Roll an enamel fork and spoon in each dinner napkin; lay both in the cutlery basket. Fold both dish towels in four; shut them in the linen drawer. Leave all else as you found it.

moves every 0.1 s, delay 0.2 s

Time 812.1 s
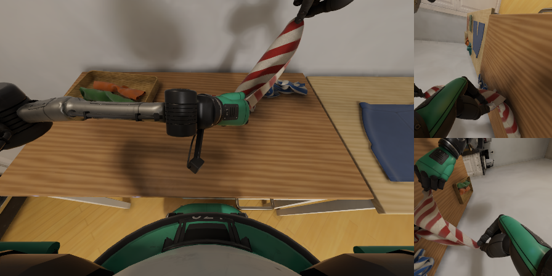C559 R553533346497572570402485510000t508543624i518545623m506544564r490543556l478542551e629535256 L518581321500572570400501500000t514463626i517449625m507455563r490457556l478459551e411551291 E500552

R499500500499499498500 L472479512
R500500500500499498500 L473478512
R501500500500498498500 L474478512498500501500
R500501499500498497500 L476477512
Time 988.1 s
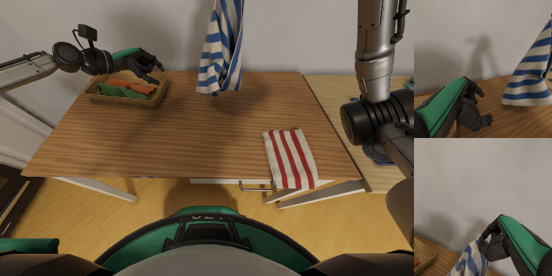C558 R517516366457579544499450587000t513540622i517554624m506545563r490543556l478541551e588556297 L461574361572569502485518403027t515483624i515424625m506457574r490460566l478461560e383539262 E500552

hold
hold
hold
hold
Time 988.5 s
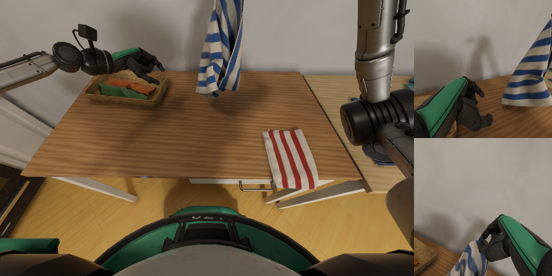C558 R517516366457579544499450587000t513540622i517554624m506545563r490543556l478541551e588556297 L461574361572569502485518403027t515483624i515424625m506457574r490460566l478461560e383539262 E500552

hold
hold
Le500493501
L501500499500500499500t500497500i500503500
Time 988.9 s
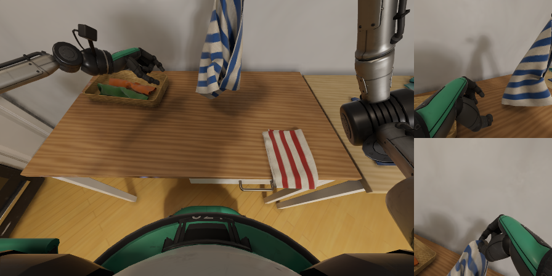C558 R517516366457579544499450587000t513540622i517554624m506545563r490543556l478541551e588556297 L461574361572569502485518403027t515483624i515424625m506457574r490460566l478461560e383539262 E500552

R500497499 L505502496499498494500t500496500
R500495499 L510507492498496488500t501490499i501509499m500500498r500500498l500500498
R499494500 L512508491497494484500t500499500i500502500m500499500r500500501l501500500
R500494500 L512508491497494483500i500499500r500500501
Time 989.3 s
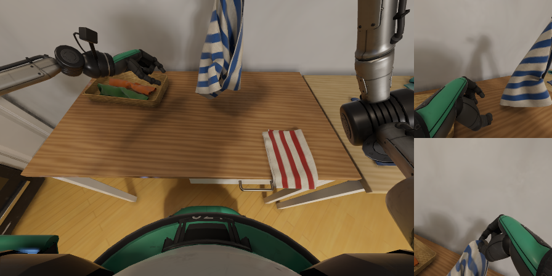C558 R517516366457579544499450587000t513540622i517554624m506545563r490543556l478541551e588555297 L463575360576565502488517402023t515480624i515427625m506457574r490460566l478461560e382538262 E500552

R500495500 L513507491497494483500m500500502l500500501
R500495499 L513507491498494484500m500500501
R500495499 L514508491498495484500
R500494500 L514509490497495484500
